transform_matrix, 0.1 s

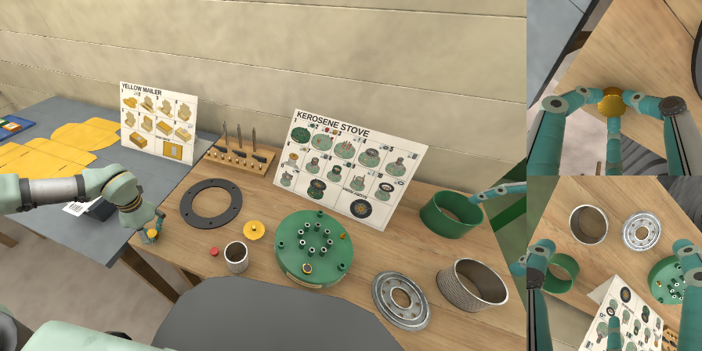R 378 -400 298, 0 0 -100, 1 100 0, 142, tips 0 -82 147, 71 41 147, -71 41 147. L 367 436 23, -1 0 -100, 87 -50 -1, 29, tips 0 19 146, 20 -12 146, -21 -13 146. Base. Camera 104 16 641, 68 14 -72, 20 -98 0
right matrix: -1.000 0.009 -0.003 0.378 0.009 1.000 -0.003 -0.400 0.003 -0.003 -1.000 0.298; gripper: 0.142; thumb: 0.000 -0.082 0.147; index: 0.071 0.041 0.147; middle: -0.071 0.041 0.147
left matrix: 0.498 0.867 -0.008 0.367 0.867 -0.498 -0.002 0.436 -0.006 -0.006 -1.000 0.023; gripper: 0.029; thumb: 0.000 0.019 0.146; index: 0.020 -0.012 0.146; middle: -0.021 -0.013 0.146
base: 0.000 0.000 0.000

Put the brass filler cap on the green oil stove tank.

right matrix: -1.000 0.009 -0.002 0.378 0.009 1.000 -0.003 -0.400 0.002 -0.003 -1.000 0.298
left matrix: 0.499 0.867 -0.007 0.367 0.867 -0.499 -0.002 0.429 -0.006 -0.005 -1.000 0.050; gripper: 0.014; thumb: 0.000 0.004 0.139; index: 0.000 0.000 0.135; middle: 0.001 0.000 0.134
base: 0.000 0.000 0.001
